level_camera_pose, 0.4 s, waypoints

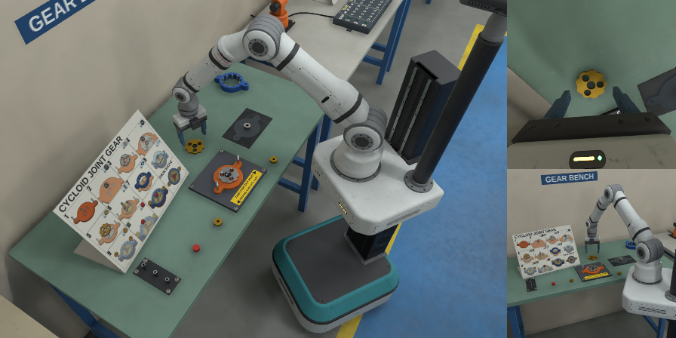R -227 1139 1068, 0 100 0, 81 0 58, 80. Base. Camera 1199, 0 78 63, 100 0 0
R443785517500600500581500558080 B500500500

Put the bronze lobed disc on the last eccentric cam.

R443785517500600500581500558086
